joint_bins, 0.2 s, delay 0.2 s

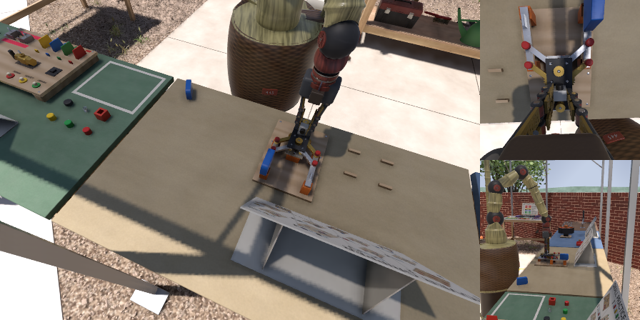R joints -14 4 43 109 0 23 33, 436 100 948, 0 0 -100, -32 -95 0, 25. Torso joints 315. Base. Camera 950 -89 1501, -55 -1 -83, -7 100 4

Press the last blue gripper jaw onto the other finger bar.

128 128 128 128 128 128 128 77 128 128 128 128
